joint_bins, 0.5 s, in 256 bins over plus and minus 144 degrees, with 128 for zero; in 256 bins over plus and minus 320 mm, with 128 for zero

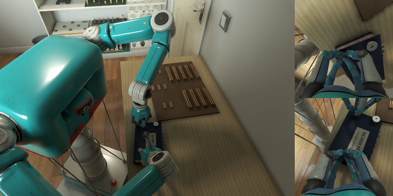R joints 64 33 -56 86 106 -85 61, 404 -41 833, -45 46 -76, 88 9 -46, 6, tips 0 -9 124, 9 0 123, 0 10 123, -9 0 123. L joints 106 40 -105 123 91 -58 -40, 331 97 825, 0 -1 -100, 77 64 0, 13, tips 0 15 122, 11 0 120, 0 -11 120, -11 0 119. Torso joints 365. Base. Camera 526 -369 1549, -22 64 -74, 94 33 0

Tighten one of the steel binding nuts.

128 128 128 128 128 128 128 9 128 128 128 128 128 128 128 128 128 128 128 128 129 129 129 128 129 127 127 58 128 131 128 131 128 128 128 125 129 124 128 129 128 128 128 128
